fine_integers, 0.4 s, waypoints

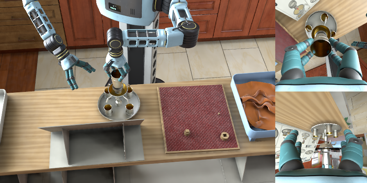R 454 -79 111, 16 69 -71, -97 22 0, 112, tips 19 -66 131, 19 66 131, -19 66 131, -19 -66 131. L 464 111 230, 0 0 -100, -14 -99 0, 36, tips 19 26 130, 19 -26 131, -19 -25 131, -19 25 131. Base. Camera 1494 602 1525, -58 -22 -78, -36 93 0
45393,-7902,11058,-15290,19150,6306,11170,1858,-6593,13112,1857,6575,13119,-1857,6576,13119,-1857,-6580,13117,46433,11119,22994,-31331,2158,-42,3557,1866,2580,13012,1857,-2597,13089,-1857,-2485,13067,-1857,2454,13063,0,0,0

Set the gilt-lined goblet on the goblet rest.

45385,-7920,11057,-15292,19155,6299,11170,1858,-6583,13117,1857,6567,13123,-1857,6567,13123,-1857,-6567,13123,46514,11266,22936,-31344,2160,-54,2108,1807,1636,12756,1857,-913,12594,-1857,-969,12657,-1857,915,12581,-6,5,0
